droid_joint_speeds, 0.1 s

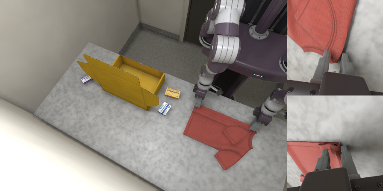R joints -17 29 59 114 1 -47 105, 306 -117 32, 39 11 -91, -92 1 -40, 26. L joints 0 35 53 121 -1 -53 -89, 302 187 33, 40 -1 -91, -91 -2 -40, 26. Torso joints 809. Base. Camera 761 -132 1047, -32 -26 -91, -47 88 -8

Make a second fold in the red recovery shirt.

[-0.01, -0.30, -0.08, 0.31, 0.00, 0.08, 0.00, 0.68, 0.02, -0.30, -0.10, 0.29, -0.01, 0.11, -0.01, 0.69, 0.000, 0.000, 0.000, 0.00]
